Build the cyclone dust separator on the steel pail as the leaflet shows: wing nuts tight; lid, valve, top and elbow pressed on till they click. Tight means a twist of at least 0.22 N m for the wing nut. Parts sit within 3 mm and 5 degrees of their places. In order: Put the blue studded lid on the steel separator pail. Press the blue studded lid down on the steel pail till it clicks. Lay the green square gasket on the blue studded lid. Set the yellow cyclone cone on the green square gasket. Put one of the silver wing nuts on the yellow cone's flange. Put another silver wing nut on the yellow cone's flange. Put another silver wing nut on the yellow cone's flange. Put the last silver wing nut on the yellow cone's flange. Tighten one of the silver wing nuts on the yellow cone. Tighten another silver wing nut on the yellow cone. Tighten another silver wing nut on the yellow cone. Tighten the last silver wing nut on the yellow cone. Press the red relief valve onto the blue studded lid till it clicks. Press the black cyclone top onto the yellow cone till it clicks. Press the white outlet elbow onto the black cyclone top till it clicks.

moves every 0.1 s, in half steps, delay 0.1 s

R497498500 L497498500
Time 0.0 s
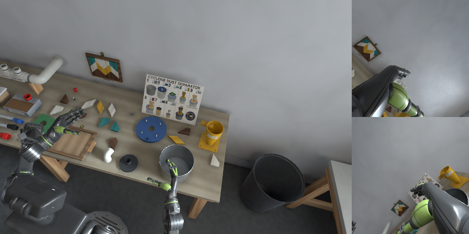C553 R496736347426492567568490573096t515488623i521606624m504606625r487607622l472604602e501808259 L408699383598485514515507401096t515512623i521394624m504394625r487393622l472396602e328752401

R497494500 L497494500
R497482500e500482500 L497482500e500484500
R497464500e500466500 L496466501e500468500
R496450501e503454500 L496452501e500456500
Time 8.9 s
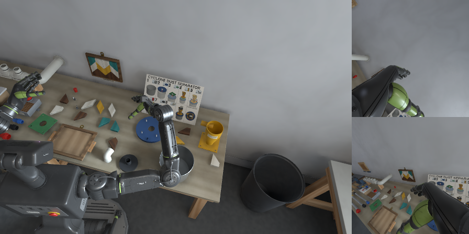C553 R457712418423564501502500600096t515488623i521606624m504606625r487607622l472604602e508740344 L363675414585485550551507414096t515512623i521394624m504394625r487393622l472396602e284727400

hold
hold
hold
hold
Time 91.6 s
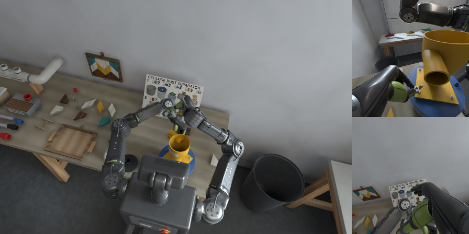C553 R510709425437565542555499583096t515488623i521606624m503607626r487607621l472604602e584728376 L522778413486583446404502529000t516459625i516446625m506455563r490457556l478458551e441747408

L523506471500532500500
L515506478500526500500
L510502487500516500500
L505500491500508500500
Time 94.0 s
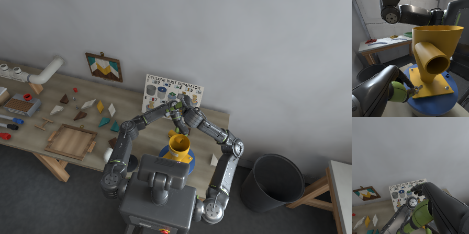C553 R510709425437565542555500583096t515488623i521606624m503607626r487607621l472604602e584728376 L522782410477582448414508551000t515459625i516446625m506455563r490457556l478458551e452751408

hold
hold
L499500496
hold
L499502496
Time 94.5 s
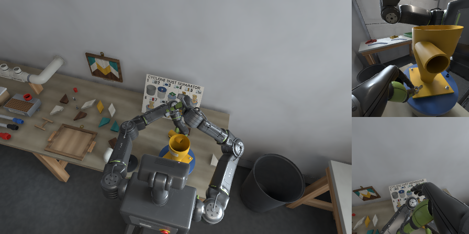C553 R510709425437565542555500583096t515488623i521606624m503607626r487607621l472604602e584728376 L522782410477582448414508551000t515459625i516446625m506455563r490457556l478458551e452751408

L500504497
L500504497
L500504497
L499504496
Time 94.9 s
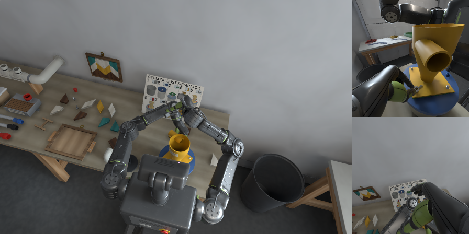C553 R510709425437565542555500583096t515488623i521606624m503607626r487607621l472604602e584728376 L522783410477582448414508551000t515459625i516446625m506455563r490457556l478458551e452752408

hold
L499502498
hold
hold
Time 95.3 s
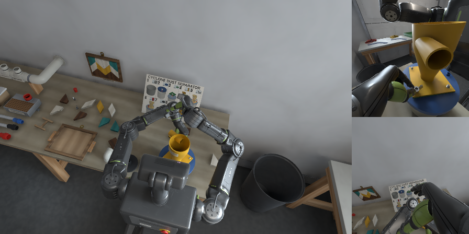C553 R510709425437565542555500583096t515488623i521606624m503607626r487607621l472604602e584728376 L522784410477582448414508551000t515459624i516446625m506455563r490457556l478458551e452752408

Lt502486495i502514495
Lt501495498i501505498
Lt500501500i500499500
Lt500503500i500497500
Lt500505500i499496500
Lt500518499i499484499m500501505r500502504l500501501
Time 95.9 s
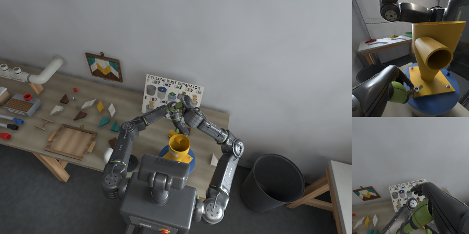C553 R510709425437565542555500583096t515488623i521606624m503607626r487607621l472604602e584728376 L522784410477582448414508551000t515461625i516443626m506455563r490457556l478458551e452752408

Lt500518500m500501504l501502505
Lt500512500m500501507r500502507l500501504
Lm500500506r500500504l500501503
Lm500500506r500500503l500500502
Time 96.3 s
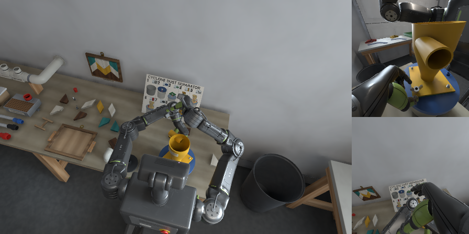C553 R510709425437565542555500583096t515488623i521606624m503607626r487607621l472604602e584728376 L522784410477582448414508551021t515479624i515428625m506457569r490459562l478460555e452752408

Lm500500504r500500502
Lr500500502l500500502
Lr500500502
L500486500l500500502
L502474503r500501501e512480503
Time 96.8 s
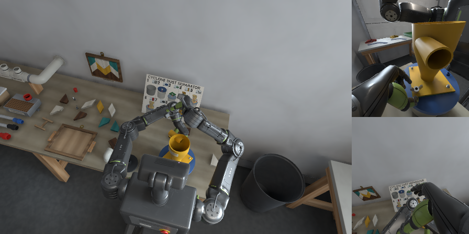C553 R510709425437565542555500583096t515488623i521606624m503607626r487607621l472604602e584728376 L522784410477582448414508551022t515479624i515427625m506457574r490459565l478460558e452752408

L502470503l501500501
L501476502500500500500
R500498497 L500484500
L500492500
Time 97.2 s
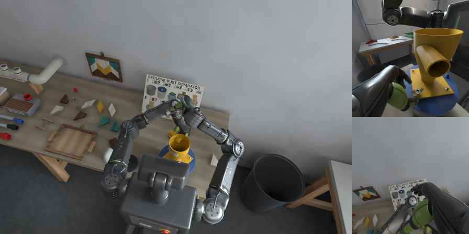C553 R510709425437565542555499583096t515488623i521606624m503607626r487607621l472604602e584728376 L522780411477582448414508551022t515479624i515427625m506457574r490460566l479460559e453749408

hold
hold
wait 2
Rm501500500r500491501l500498501
Ri501500501m502500500r500467497l502479507
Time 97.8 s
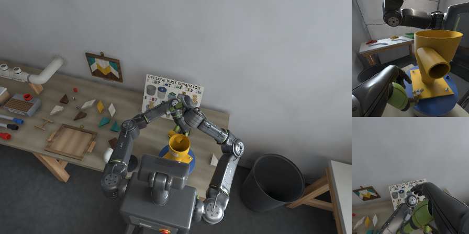C553 R510709425437565542555500583096t515488623i521606624m503607626r487607621l472604602e584728376 L522779412477582447414508551022t515479624i515427625m506457574r490460566l479460559e454748408

Ri502500501r502440474l505449498
Rm502500500r503447449l507439471
Rr504472455l504462454
Rl502488464
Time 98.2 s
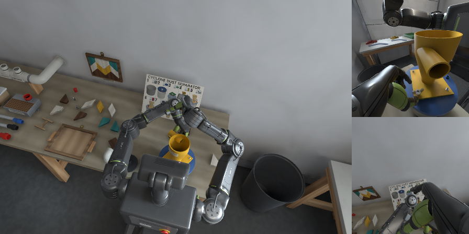C553 R510709425437565542555500583096t515488623i523605625m506607626r490541582l478541587e584728376 L522779412477582447414508551022t515479624i515427625m506457574r490460566l479460559e454748408

Rl501501484
Rr500501495l501501494
Rm500499500r500501496
Ri498502499m499482499r500500498
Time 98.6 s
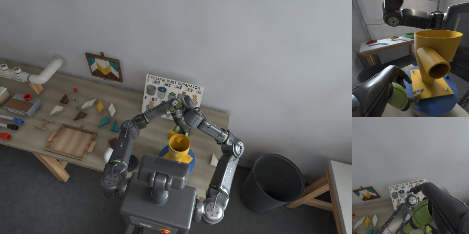C553 R510709425437565542555500583096t515487623i523604625m506607626r490540568l479539560e584728376 L522779412477582447414508551022t515479624i515427625m506457574r490460566l479460559e454748408

Ri495502499m498455486r500500499
Ri493502499m499444462
Rm501462456
Ri497501499m501484470
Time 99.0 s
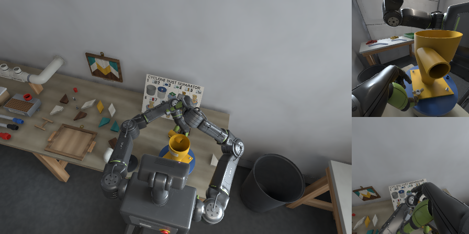C553 R510709425437565542555500583075t515488623i517605624m505551598r490540567l479539559e584728376 L522779412477582447414508551022t515479624i515427625m506457574r490460566l479460559e454748408

hold
Rm500499493
hold
hold
